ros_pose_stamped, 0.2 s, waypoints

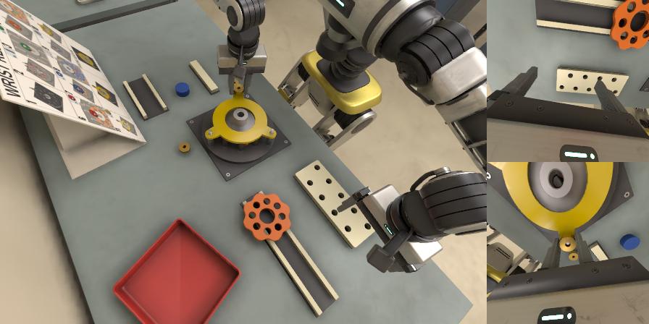R 310 -23 83, 0 0 -100, 95 -32 0, 29. L 269 435 116, 0 0 -100, 0 -100 0, 110. Base. Camera 547 384 566, -27 -37 -89, -89 45 8
right_pose: {position: {x: 0.3099, y: -0.0226, z: 0.0829}, orientation: {x: 0.811, y: 0.585, z: 0.000, w: 0.001}}
right_gripper: {position: 0.0288}
left_pose: {position: {x: 0.2694, y: 0.4346, z: 0.1159}, orientation: {x: -1.000, y: 0.000, z: 0.000, w: 0.000}}
left_gripper: {position: 0.1100}
base: {forward: 0.0000, left: 0.0000, turn_left: 0.000}

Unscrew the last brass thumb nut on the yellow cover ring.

right_pose: {position: {x: 0.3099, y: -0.0227, z: 0.0828}, orientation: {x: 0.796, y: 0.605, z: 0.000, w: 0.001}}
right_gripper: {position: 0.0398}
left_pose: {position: {x: 0.2693, y: 0.4346, z: 0.1156}, orientation: {x: -1.000, y: 0.000, z: 0.000, w: 0.000}}
base: {forward: -0.0001, left: 0.0000, turn_left: 0.000}
